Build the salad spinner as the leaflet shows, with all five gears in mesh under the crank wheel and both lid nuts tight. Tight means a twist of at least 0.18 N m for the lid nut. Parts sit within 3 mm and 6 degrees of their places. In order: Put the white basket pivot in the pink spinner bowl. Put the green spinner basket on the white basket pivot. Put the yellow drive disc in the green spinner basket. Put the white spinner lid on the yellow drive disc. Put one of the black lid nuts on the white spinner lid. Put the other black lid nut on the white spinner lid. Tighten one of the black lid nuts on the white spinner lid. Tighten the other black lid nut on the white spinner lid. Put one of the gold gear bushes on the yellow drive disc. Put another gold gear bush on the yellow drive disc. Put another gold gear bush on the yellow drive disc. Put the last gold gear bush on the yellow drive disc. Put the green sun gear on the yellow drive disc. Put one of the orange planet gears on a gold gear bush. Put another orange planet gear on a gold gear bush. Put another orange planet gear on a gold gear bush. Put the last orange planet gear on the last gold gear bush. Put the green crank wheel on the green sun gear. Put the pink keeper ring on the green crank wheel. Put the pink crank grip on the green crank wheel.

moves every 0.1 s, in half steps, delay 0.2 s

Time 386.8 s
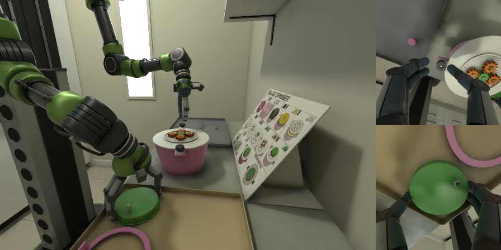C517 R466577341500600500420500440101t500441645i512560647m488560646e380490368 L494542430500600504519504402034t500526646i512475647m488475647e411489475

R499456501 L504586590504498501500
R500426506 L502594569
R505402513 L501590550
R510384525500498500500 L500572530503500500500
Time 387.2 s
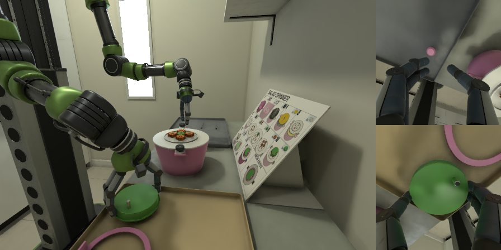C517 R466573341500600500420500440101t500441645i512560647m488559646e379490369 L496554447499600506519506402034t500526646i512475647m488475647e409490480

R516378539500496500500 L498554514
R524380557500494500500 L499532504
R530392571500492500500 L499516501
R541420592501490501500
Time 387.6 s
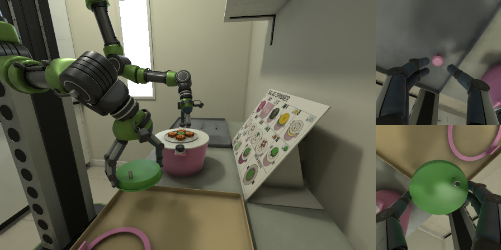C517 R468554346501600500420500439101t500441645i512560647m488559646e375491371 L496566452498600507519508402034t500526646i512475647m488475647e410489480

R550450608501488501500
R555476621501486501500
R558488626500486500500
R558494629501486499500
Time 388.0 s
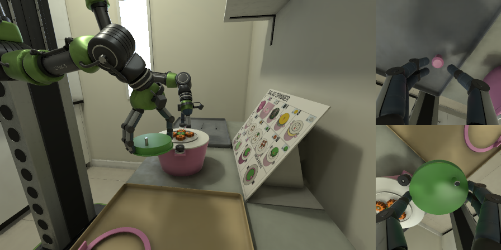C517 R475542361500600499424500435101t500441645i512560647m488559646e378490373 L496567452499600508520508402034t500526646i512475647m488475647e410489480

R560494627501488499500
R555496623501488499500
R551498614501488499500
R536506585501490499500
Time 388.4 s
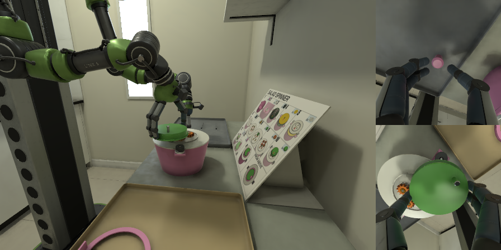C517 R485541382500600499429499429101t500441645i512560647m488559646e385489375 L496567452499600508519508402034t500526646i512475647m488475647e410489480

R524512554
R510512528
R503508511
hold
